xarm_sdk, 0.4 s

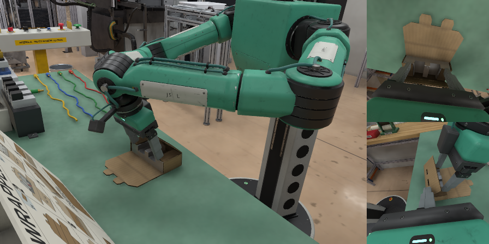R 589 206 68, -32 75 -58, 92 40 0, 0. L 612 284 48, -33 -14 -93, 39 -92 0, 89. Camera 759 894 416, -34 -84 -43, -93 35 5
right.set_servo_cartesian([589.0, 206.2, 68.3, 179.9, -54.4, 113.5])
right.set_gripper_position(0)
left.set_servo_cartesian([611.7, 284.3, 48.3, 179.9, 20.8, 22.9])
left.set_gripper_position(688)

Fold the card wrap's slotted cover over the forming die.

right.set_servo_cartesian([587.3, 206.3, 62.1, 180.1, -53.9, 113.3])
left.set_servo_cartesian([611.6, 284.9, 44.0, 179.9, 20.8, 23.0])
